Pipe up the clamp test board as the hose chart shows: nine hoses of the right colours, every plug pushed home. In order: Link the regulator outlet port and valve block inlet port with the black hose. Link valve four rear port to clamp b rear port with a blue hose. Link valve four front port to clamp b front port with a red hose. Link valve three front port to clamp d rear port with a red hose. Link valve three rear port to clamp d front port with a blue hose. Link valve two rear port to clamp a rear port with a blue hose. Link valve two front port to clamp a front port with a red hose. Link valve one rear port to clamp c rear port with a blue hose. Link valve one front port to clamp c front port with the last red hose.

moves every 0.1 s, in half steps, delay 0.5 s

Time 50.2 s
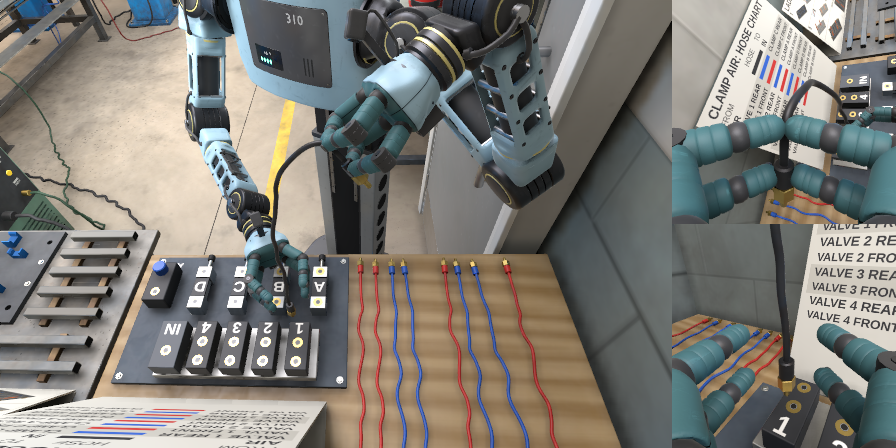C550 R469645334543504410410500457046t519469631i519531631m481531631r481469631e410638452 L493568328427551456481547586000t518508608i519493608m481489608r481512608e565608365

hold
R502498501t500505500i500494500m500495500r500505500
R504498498
Rt500506500m500495500r500506500
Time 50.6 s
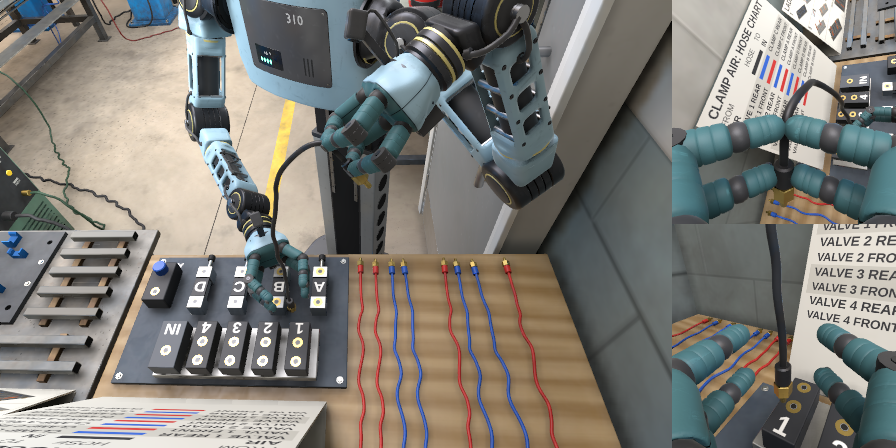C550 R469645334543504410410500457046t519469631i519531631m481531631r481469631e410638452 L493568328427551456481547586000t518508608i519493608m481489608r481512608e565608365

Rt500506500i500494500m500495500r500506500
R499500502t500506500i500494500m500495500r500506500
Rt500506500i500494500m500495500r500506500
Rt500506500i500494500m500495500r500506500
